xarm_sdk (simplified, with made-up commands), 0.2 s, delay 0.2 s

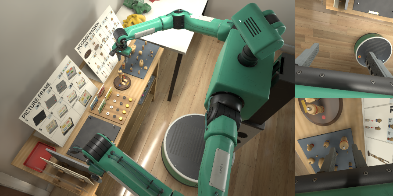R 692 -126 100, -1 1 -100, 100 -5 -1, 36. L 436 564 366, 0 0 -100, 0 -100 0, 110. Base. Camera 245 717 1252, 15 -48 -86, -93 -36 4
right.set_servo_cartesian([692.5, -126.3, 100.4, -179.5, -0.5, 87.0])
right.set_gripper_position(279)
left.set_servo_cartesian([436.4, 563.7, 365.7, 179.9, 0.1, 0.0])
left.set_gripper_position(850)
base.move(0.0, 0.0, 0.0)

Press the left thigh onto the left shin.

right.set_servo_cartesian([693.3, -128.2, 93.5, -179.6, -0.4, 87.0])
left.set_servo_cartesian([436.3, 563.9, 365.6, 179.9, 0.1, 0.0])
base.move(-0.1, 0.2, 0.0)
